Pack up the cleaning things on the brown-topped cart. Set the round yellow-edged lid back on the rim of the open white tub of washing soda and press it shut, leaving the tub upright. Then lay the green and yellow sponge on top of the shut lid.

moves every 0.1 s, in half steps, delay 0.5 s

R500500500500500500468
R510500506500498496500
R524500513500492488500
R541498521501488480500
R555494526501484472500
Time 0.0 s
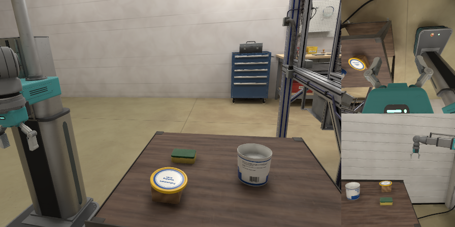C517 R408552369500600500403500523070e391503387

R563492532501482468500
R563488534499484468500
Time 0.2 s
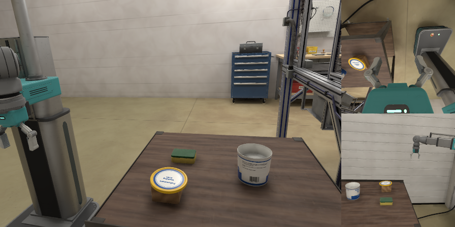C517 R408552369500600500403500522068e391503387

R561484536499486468500
R561482538499486466500
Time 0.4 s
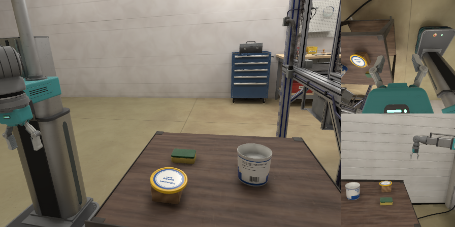C517 R412552371506600500402506519054e392503389

R561478538499486466500
R559474536499488466500
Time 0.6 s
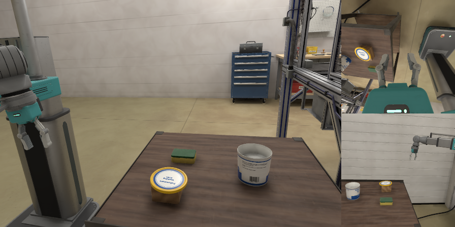C517 R418552374517599501402516513038e392503391

R557470534497490464500
R557466536497490464500
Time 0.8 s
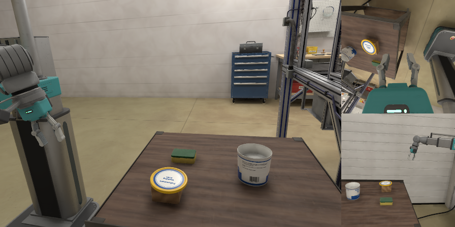C517 R425550377528596502404528507038e393503394

R555464536497492464500
R553460534497494464500
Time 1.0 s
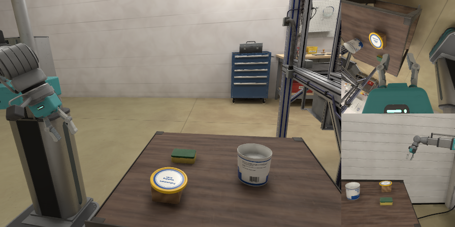C517 R432548382539592503408539502038e394503397

R549456537497494462500
R545454537497496462500
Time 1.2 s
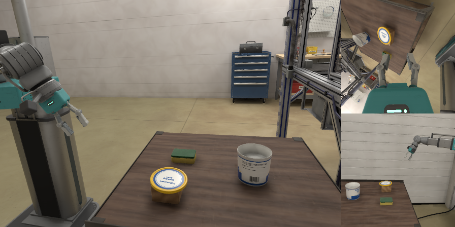C517 R438545385550586505414551498038e395503399

R541452535497500464500
R539450533499500464500
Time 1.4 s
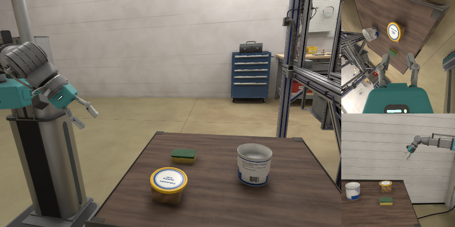C517 R444542389561579506421561494038e396503403

R537446529499502462500
R535444527499506462500
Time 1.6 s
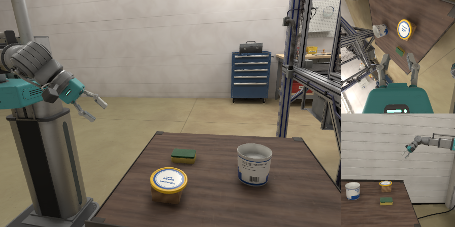C517 R450538393571570506430571492038e396503406

R529442527499510464500
R525442523499512464500
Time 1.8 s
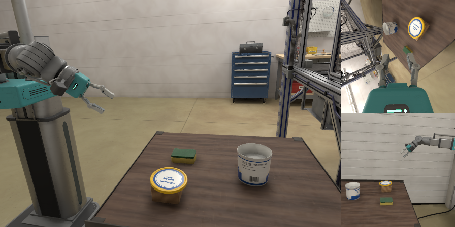C517 R455533397580560506440580490038e396503409

R519444519501514466500
R515446518501516468500
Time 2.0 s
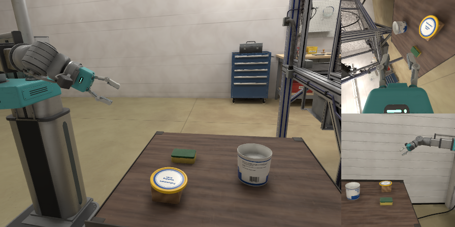C517 R459527401587549506451587490038e397503413

R508450516503520470500
R502454512505522472500
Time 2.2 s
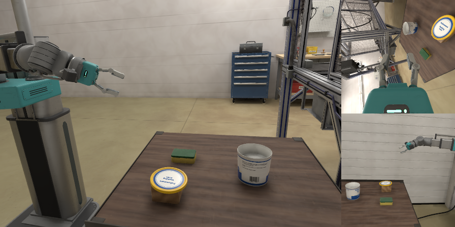C517 R463521404593537503463592491038e397503416

R498462508507520476500
R496474504508518484500
